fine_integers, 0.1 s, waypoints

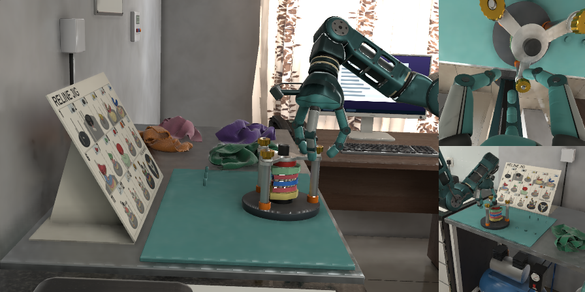R 455 33 143, 0 0 -100, -38 -92 0, 46, tips 0 -31 153, 27 16 152, -27 15 152. Base. Camera 636 1129 400, 2 -97 -23, -100 -3 3
45534,3256,14284,30785,-6082,-26,4575,0,-3141,15250,2706,1562,15212,-2674,1544,15225,0,0,0

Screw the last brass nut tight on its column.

43334,2062,14371,30813,-6099,-34,4464,0,-3146,15246,2626,1547,15195,-2660,1578,15219,-3,0,-1
